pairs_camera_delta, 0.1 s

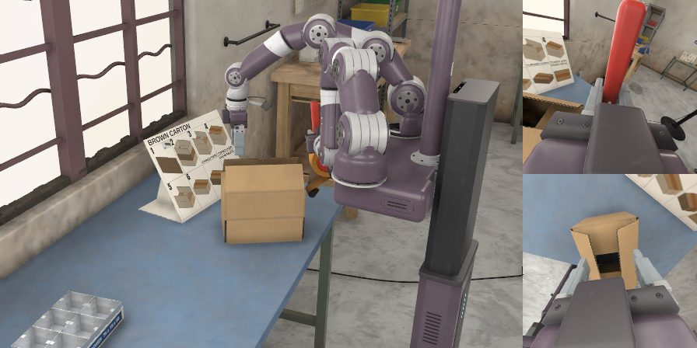R -74 -87 1853, -2 92 40, -16 -39 91, 80. L 171 -126 1878, -11 -31 94, 99 -14 7, 26. Base. Camera 1718, 2 -92 -39

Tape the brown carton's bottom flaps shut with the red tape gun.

R: position x=-10 y=+27 z=+5 rotation rx=-0.7 ry=+2.0 rz=+1.1 | L: position x=+0 y=-1 z=-1 rotation rx=+0.1 ry=+0.1 rz=-0.1 grip=-26 | base forward=+0 left=+0 turn_left=+0.0
